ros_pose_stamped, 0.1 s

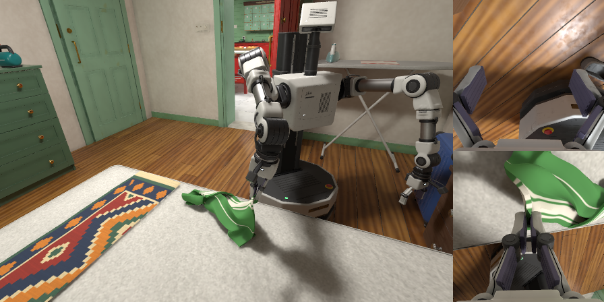R 570 -556 676, -13 -14 -98, -71 -67 19, 4. L 563 248 407, 0 0 -100, 0 -100 0, 96. Camera 1101 -828 1122, -85 29 -45, 33 94 -3
right_pose: {position: {x: 0.5698, y: -0.5559, z: 0.6759}, orientation: {x: 0.914, y: -0.394, z: -0.033, w: 0.089}}
right_gripper: {position: 0.0038}
left_pose: {position: {x: 0.5633, y: 0.2476, z: 0.4069}, orientation: {x: -1.000, y: 0.000, z: 0.000, w: 0.001}}
left_gripper: {position: 0.0960}

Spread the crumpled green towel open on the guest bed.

right_pose: {position: {x: 0.5785, y: -0.5716, z: 0.7259}, orientation: {x: 0.927, y: -0.352, z: -0.028, w: 0.128}}
right_gripper: {position: 0.0000}
left_pose: {position: {x: 0.5632, y: 0.2476, z: 0.4069}, orientation: {x: -1.000, y: 0.000, z: 0.000, w: 0.001}}
